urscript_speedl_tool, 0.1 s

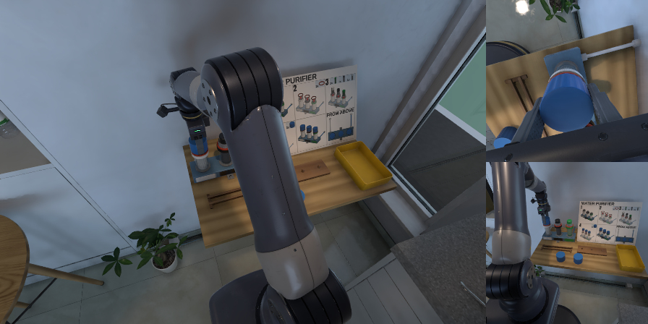R -147 562 554, 0 100 0, -34 0 94, 57. Base. Head -17 50. Camera 719, 0 76 65, 100 0 0

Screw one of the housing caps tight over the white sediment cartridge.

speedl(in_tool([0.000, 0.000, 0.000, 0.00, 0.00, 0.00]), a=5)
rq_move(127)
set_base([0.000, 0.000, 0.00])
set_head([0.00, 0.00])
